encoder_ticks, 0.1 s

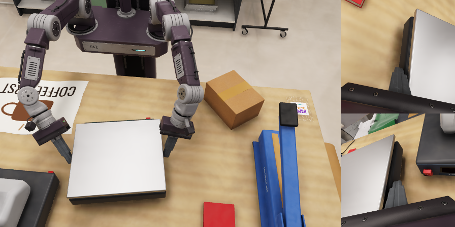R joints 3 66 58 63 39 -69, 699 -79 65, 51 53 -68, 44 -84 -32, 0. L joints 16 61 55 25 52 -23, 641 264 69, 33 -25 -91, 7 -95 29, 0. Torso joints 671. Camera 1172 304 1003, -61 -4 -79, -9 100 2
2088,2804,2709,2766,2491,1261,0,2231,2740,2670,2335,2635,1791,0,671

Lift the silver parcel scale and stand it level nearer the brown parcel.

2084,2801,2710,2793,2512,1243,0,2230,2732,2679,2368,2639,1769,0,672
